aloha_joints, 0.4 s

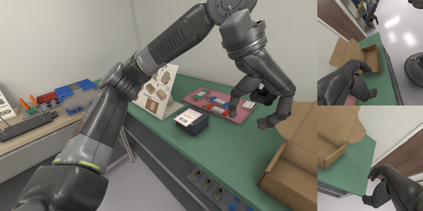R joints 118 99 -79 136 80 -90 50, 352 -405 148, 0 0 -100, 96 -28 0, 49, tips 14 15 124, 23 79 125, 7 79 125, -10 40 66, -21 39 59. L joints 116 34 -67 97 112 -92 -3, 428 74 265, -5 17 -98, -25 95 18, 41, tips 15 -19 124, 24 -75 125, 7 -75 125, -10 -40 66, -21 -39 59. Torso joints 180. Base. Head 42 26. Camera 145 55 461, 58 60 -54, 66 -74 -12
[2.030, 0.593, -1.165, 1.693, 1.960, -1.613, -0.059, 0.43, 0.015, -0.019, 0.124, 0.024, -0.075, 0.125, 0.007, -0.075, 0.125, -0.010, -0.040, 0.066, -0.021, -0.039, 0.059, 2.065, 1.730, -1.373, 2.371, 1.395, -1.572, 0.879, 0.51, 0.014, 0.015, 0.124, 0.023, 0.079, 0.125, 0.007, 0.079, 0.125, -0.010, 0.040, 0.066, -0.021, 0.039, 0.059, 0.180, 0.000, 0.000, 0.000, 0.734, 0.456]

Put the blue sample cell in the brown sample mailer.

[2.030, 0.593, -1.164, 1.693, 1.961, -1.613, -0.058, 0.43, 0.015, -0.018, 0.124, 0.024, -0.075, 0.125, 0.007, -0.075, 0.125, -0.010, -0.040, 0.066, -0.021, -0.039, 0.059, 2.065, 1.729, -1.373, 2.371, 1.395, -1.573, 0.879, 0.51, 0.015, 0.015, 0.124, 0.023, 0.079, 0.125, 0.007, 0.079, 0.125, -0.010, 0.041, 0.066, -0.022, 0.040, 0.059, 0.180, 0.027, 0.068, 0.049, 0.733, 0.456]
